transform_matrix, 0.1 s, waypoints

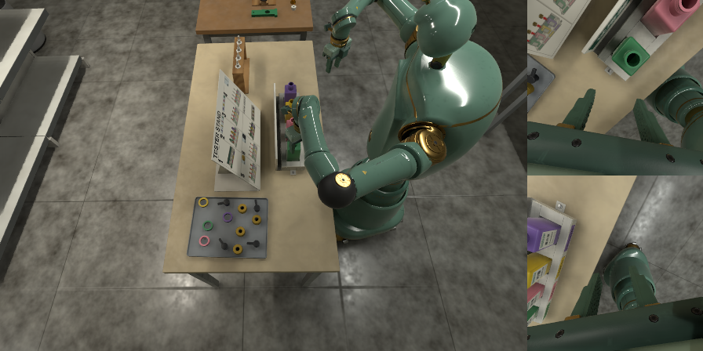R 370 -223 201, 0 0 -100, -58 -81 0, 40. L 420 198 191, 1 0 -100, -71 -70 -1, 56. Base. Camera 369 770 1071, 15 -43 -89, -96 -27 -3
right matrix: 0.815 -0.580 0.001 0.370 -0.580 -0.815 -0.001 -0.223 0.002 0.000 -1.000 0.201; gripper: 0.040
left matrix: 0.701 -0.714 0.006 0.420 -0.714 -0.701 0.002 0.198 0.003 -0.006 -1.000 0.191; gripper: 0.056
base: 0.000 0.000 0.000

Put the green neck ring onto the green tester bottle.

right matrix: 0.813 -0.583 -0.003 0.370 -0.583 -0.813 0.005 -0.223 -0.005 -0.003 -1.000 0.201
left matrix: 0.706 -0.708 0.005 0.421 -0.708 -0.706 0.000 0.198 0.003 -0.004 -1.000 0.191
base: -0.001 0.037 -0.119
